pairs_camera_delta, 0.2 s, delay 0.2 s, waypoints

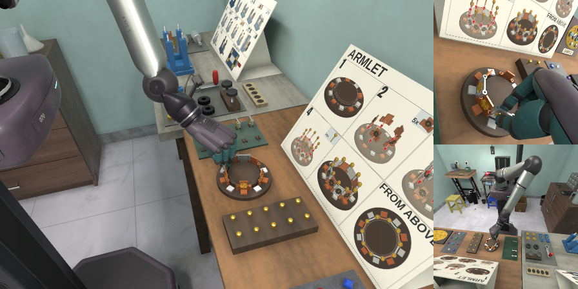R 21 42 702, 16 78 60, 88 16 -44, 0, tips 15 40 124, 16 55 126, 7 45 63, -10 42 56, -22 42 51. Base. Camera 525, -7 -76 -64

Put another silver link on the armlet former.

position x=+2 y=+3 z=+2 rotation rx=+0.2 ry=+0.0 rz=+0.2 thumb thumb_x=+1 thumb_y=+13 thumb_z=-4 index index_x=+2 index_y=-12 index_z=-4 middle middle_x=+0 middle_y=+0 middle_z=+0 ring ring_x=+0 ring_y=+0 ring_z=+0 little little_x=+0 little_y=+0 little_z=+0 | base forward=+0 left=+0 turn_left=+0.0
